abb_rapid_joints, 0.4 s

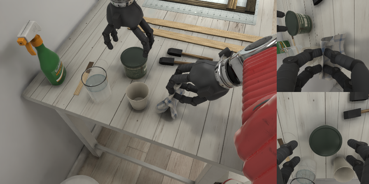R joints 104 11 -108 29 -72 88 16, 728 -217 123, 0 0 -100, -100 0 0, 97, tips 18 -57 147, 18 56 147, -18 57 147, -18 -57 147. L joints 116 -3 -116 99 -119 64 -74, 551 -122 104, 63 -11 -77, -75 13 -64, 0, tips 18 8 144, 18 -6 143, -18 -7 144, -18 7 143. Torso joints 332. Camera 495 198 561, 27 -50 -82, -93 -37 -8
T_ROB_R: MoveAbsJ [103.8,10.8,-108.4,28.6,-72.1,87.5,16.3], vmax, fine, tool0;
T_ROB_R: g_MoveTo 97.0;
T_ROB_R: Set_thumb [18.4,-56.8,147.1];
T_ROB_R: Set_index [18.4,56.2,147.0];
T_ROB_R: Set_middle [-18.4,57.0,147.0];
T_ROB_R: Set_ring [-18.4,-56.9,147.0];
T_ROB_L: MoveAbsJ [116.2,-3.1,-116.5,99.5,-118.9,64.4,-74.3], vmax, fine, tool0;
T_ROB_L: g_MoveTo 0.0;
T_ROB_L: Set_thumb [18.4,7.7,144.0];
T_ROB_L: Set_index [18.4,-6.5,143.5];
T_ROB_L: Set_middle [-18.4,-7.2,143.7];
T_ROB_L: Set_ring [-18.4,6.7,143.2];
Set_torso [331.9];

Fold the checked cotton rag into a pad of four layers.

T_ROB_R: g_MoveTo 97.5;
T_ROB_R: Set_thumb [18.4,-57.0,147.1];
T_ROB_R: Set_index [18.4,56.6,147.0];
T_ROB_R: Set_middle [-18.4,57.4,147.0];
T_ROB_R: Set_ring [-18.4,-57.3,146.9];
T_ROB_L: Set_thumb [18.4,-19.4,126.3];
T_ROB_L: Set_index [18.4,30.0,116.1];
T_ROB_L: Set_middle [-18.4,30.0,116.4];
T_ROB_L: Set_ring [-18.4,-29.7,116.4];
